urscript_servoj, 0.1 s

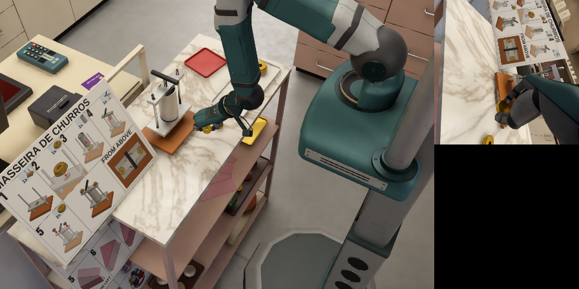R joints -9 62 131 -56 -34, 461 54 73, 22 -31 -92, 82 58 0, 12, tips 16 28 124, 15 66 125, 7 45 63. Torso joints 938. Base. Camera -27 812 1135, 32 -53 -78, -86 -51 0
servoj([-0.1491, 1.0882, 2.2833, -0.9708, -0.6003])
rq_move(223)
set_thumb([0.016, 0.028, 0.124])
set_index([0.015, 0.066, 0.125])
set_middle([0.007, 0.045, 0.063])
set_torso([0.938])
set_base([0.000, 0.000, 0.0000])

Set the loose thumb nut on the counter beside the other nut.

servoj([-0.1456, 1.1904, 2.2132, -1.0035, -0.6004])
rq_move(255)
set_thumb([0.016, 0.040, 0.122])
set_index([0.017, 0.054, 0.122])
set_middle([0.007, 0.044, 0.064])
set_base([0.000, 0.000, 0.0001])
